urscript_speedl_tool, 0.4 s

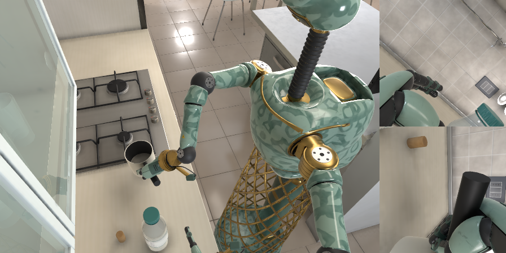R -142 784 496, -31 79 53, -87 0 -50, 0, tips 11 34 103, 17 37 103, 3 43 104. L -42 743 247, -67 0 74, 74 -3 67, 81, tips 13 11 103, 18 -89 104, 3 -90 106. Camera 910, 0 75 66, 100 0 0

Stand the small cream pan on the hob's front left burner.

speedl(in_tool([-0.133, -0.022, 0.019, -0.23, -0.19, -0.25]), a=5) # right
rq_move(255) # right
set_thumb([0.000, 0.000, 0.000]) # right
set_index([0.000, 0.000, 0.000]) # right
set_middle([0.000, 0.000, 0.000]) # right
speedl(in_tool([0.000, 0.000, -0.001, 0.00, 0.00, 0.00]), a=5) # left
rq_move(0) # left
set_thumb([0.000, 0.000, 0.000]) # left
set_index([0.000, 0.000, 0.000]) # left
set_middle([0.000, 0.000, 0.000]) # left
